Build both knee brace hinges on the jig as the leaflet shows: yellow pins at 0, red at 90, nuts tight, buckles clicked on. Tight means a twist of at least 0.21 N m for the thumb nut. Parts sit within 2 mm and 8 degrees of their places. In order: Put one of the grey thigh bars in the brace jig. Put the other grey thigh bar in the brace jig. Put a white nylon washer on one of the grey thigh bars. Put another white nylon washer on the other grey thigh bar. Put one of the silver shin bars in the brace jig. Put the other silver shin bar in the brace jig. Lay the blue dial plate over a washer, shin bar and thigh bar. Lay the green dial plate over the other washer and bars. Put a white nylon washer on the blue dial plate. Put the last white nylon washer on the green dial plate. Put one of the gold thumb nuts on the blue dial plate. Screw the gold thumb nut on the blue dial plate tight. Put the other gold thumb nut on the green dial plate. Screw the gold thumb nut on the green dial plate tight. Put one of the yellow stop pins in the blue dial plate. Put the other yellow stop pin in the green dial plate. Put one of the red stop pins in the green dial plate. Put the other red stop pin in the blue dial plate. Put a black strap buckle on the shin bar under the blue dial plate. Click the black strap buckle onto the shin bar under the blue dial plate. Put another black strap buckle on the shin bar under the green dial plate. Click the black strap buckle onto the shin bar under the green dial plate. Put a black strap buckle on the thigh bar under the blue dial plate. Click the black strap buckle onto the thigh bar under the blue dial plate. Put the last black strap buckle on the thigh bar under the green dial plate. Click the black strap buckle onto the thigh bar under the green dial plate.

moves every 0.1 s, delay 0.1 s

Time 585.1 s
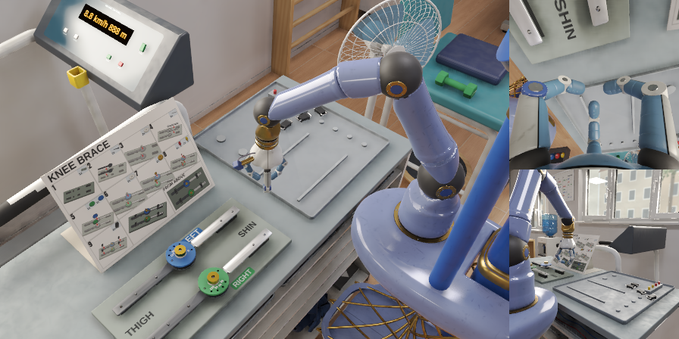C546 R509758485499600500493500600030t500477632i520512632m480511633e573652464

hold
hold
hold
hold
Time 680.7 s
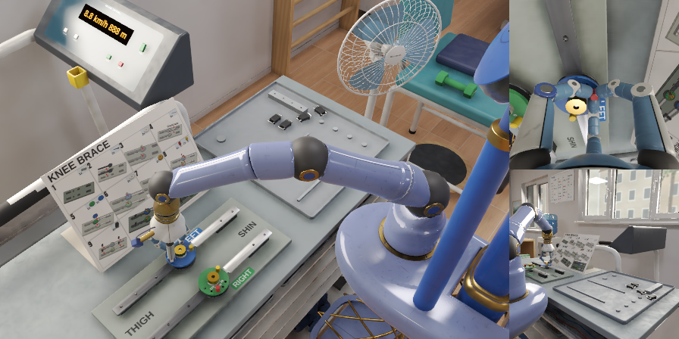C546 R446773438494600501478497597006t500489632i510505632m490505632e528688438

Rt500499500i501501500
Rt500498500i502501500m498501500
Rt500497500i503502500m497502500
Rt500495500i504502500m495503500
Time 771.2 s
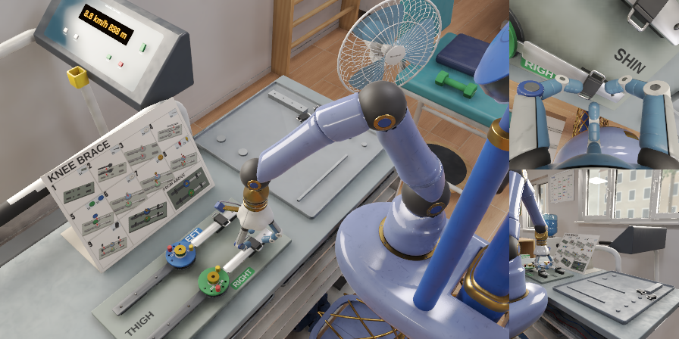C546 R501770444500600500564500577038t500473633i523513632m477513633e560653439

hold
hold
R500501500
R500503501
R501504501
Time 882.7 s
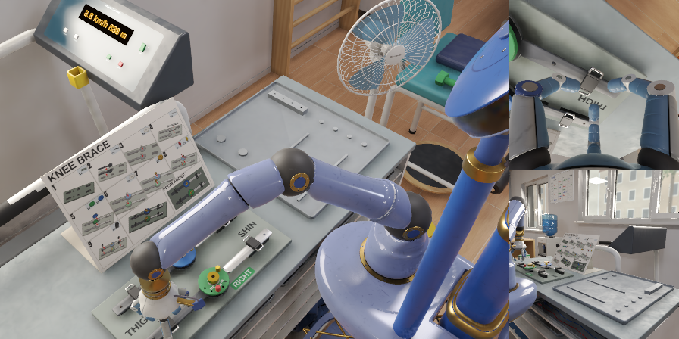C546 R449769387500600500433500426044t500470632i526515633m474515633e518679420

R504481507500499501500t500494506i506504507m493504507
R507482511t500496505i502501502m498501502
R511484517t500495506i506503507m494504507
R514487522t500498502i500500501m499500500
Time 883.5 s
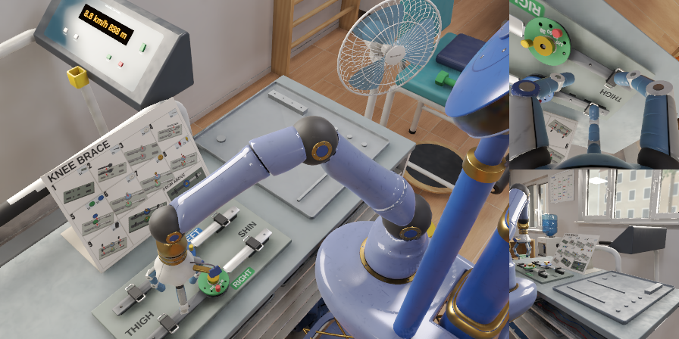C546 R457756401499600500433499425067t500459644i536521644m463521644e529664429

R519490530t500493503i505503503m495503503
R519491530t500497501i502501501m499501501
R518491528t500493501i506503501m494503501
R516492525t500499500i501501500m499501500
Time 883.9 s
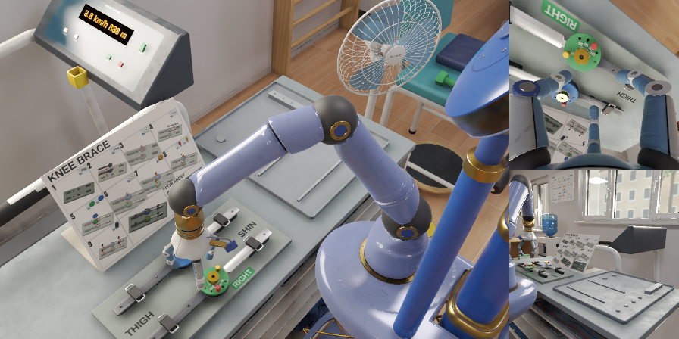C546 R466752414499600500433499425076t500454646i540523647m460523646e538657435

R513494520t500494500i505503500m495503500
R509496514t500490500i509505500m491505500
R504498507t500485500i513508500m487508500
Rt500483500i515509500m485509500
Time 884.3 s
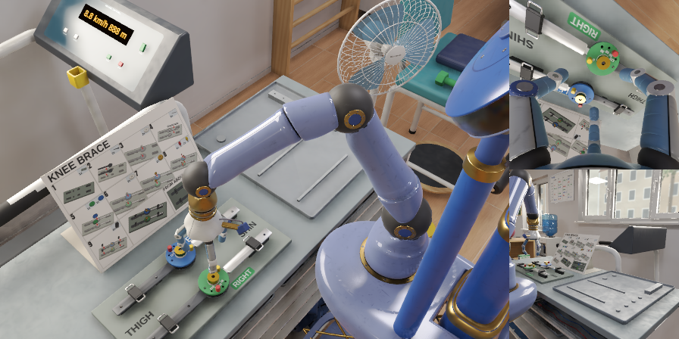C546 R471750423499600500433499425089t500447646i545526647m455526647e545653438

Rt500485501i516509500m484509500
Rt500483500i516509500m484509500
Rt500486500i512506500m488507500
Rt500492500
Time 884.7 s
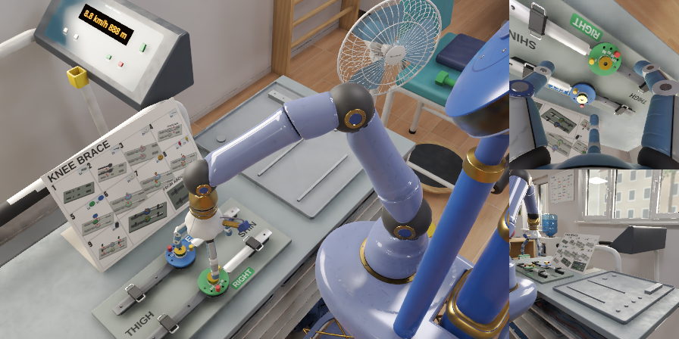C546 R471749423500600500433500425133t500426647i565538647m435538647e545653438

Rt500497500
hold
R501499501
R505498505
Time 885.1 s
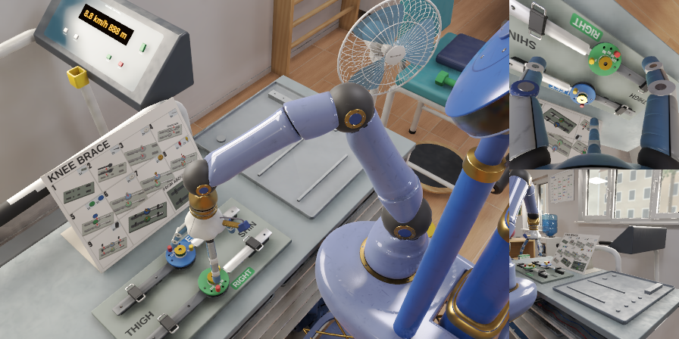C546 R471749423500600500433500425142t500418647i571541647m429541647e545653438

R510497510
R516495517
R520492522
R523491526
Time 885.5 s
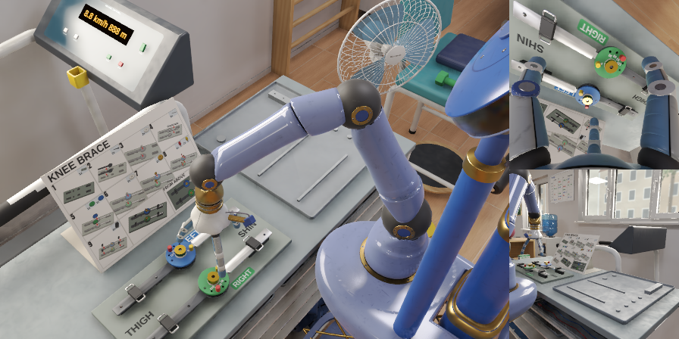C546 R475748428499600500433500425142t500417647i571541647m429541647e549651439

R525491529
R527491530
R527491530
R527492530
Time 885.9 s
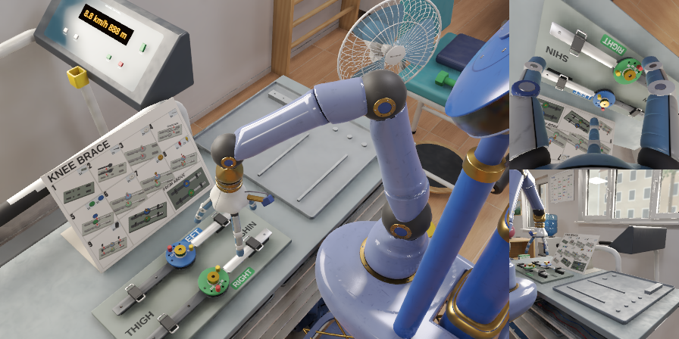C546 R486744440499600500433499425142t500417647i571541647m429541647e561646439

R526493531
R526492531
R525491530
R526491530
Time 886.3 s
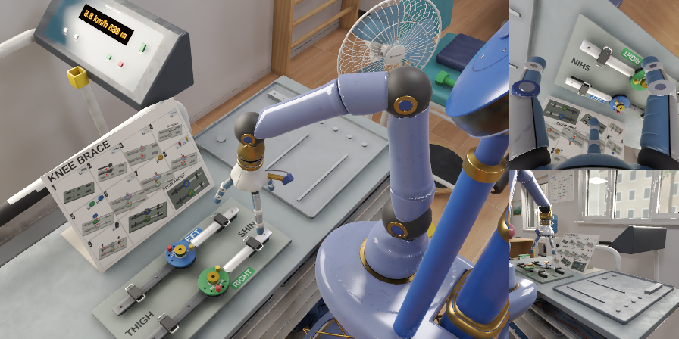C546 R498741453499600500433499425142t500417647i571541647m429541647e571643438

R526492530
R524493528
R521494525
R516495520
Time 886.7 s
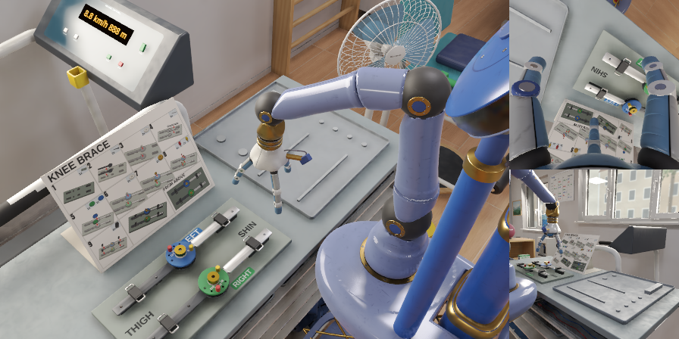C546 R509737466499600500434499425142t500417647i571541647m429541647e578642435

R510496514
R505497508
hold
R500500500
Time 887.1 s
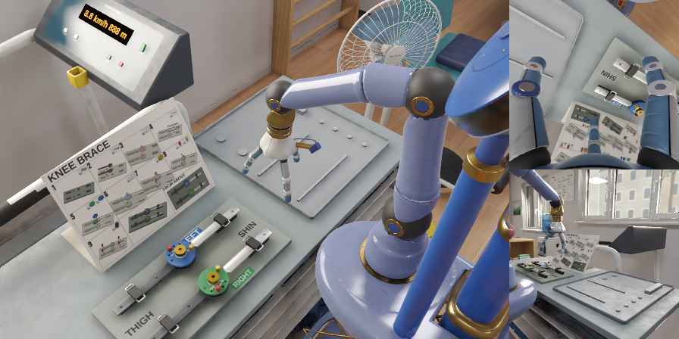C546 R514736473499600500434499425142t500417647i571541647m429541647e580641435

hold
hold
hold
hold
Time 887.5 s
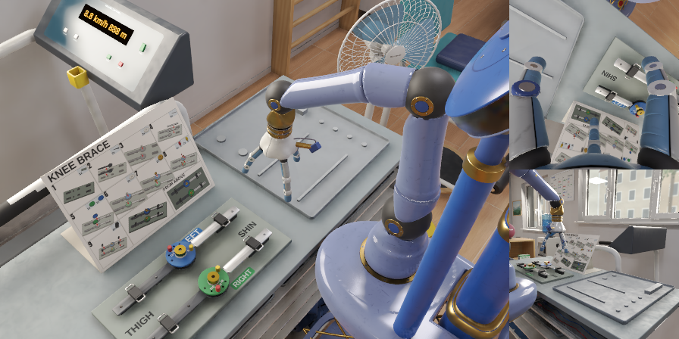C546 R514736473500600500433500425142t500417647i571541647m429541647e580641435

hold
hold
hold
hold
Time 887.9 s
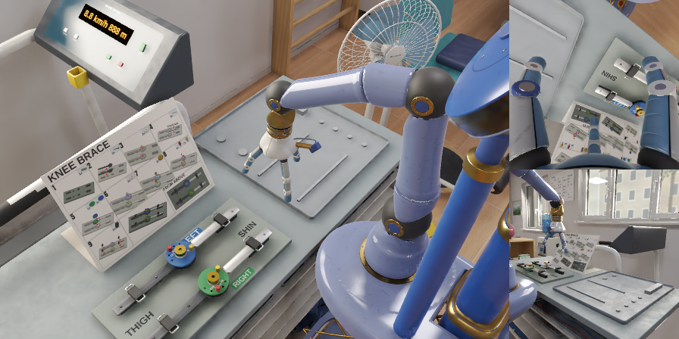C546 R514736473500600500433500425142t500417647i571541647m429541647e580641435

hold
hold
hold
hold
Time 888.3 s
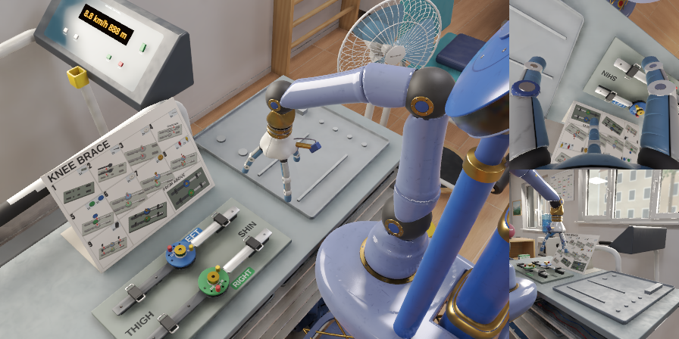C546 R514736473500600500433500425142t500417647i571541647m429541647e580641435

done
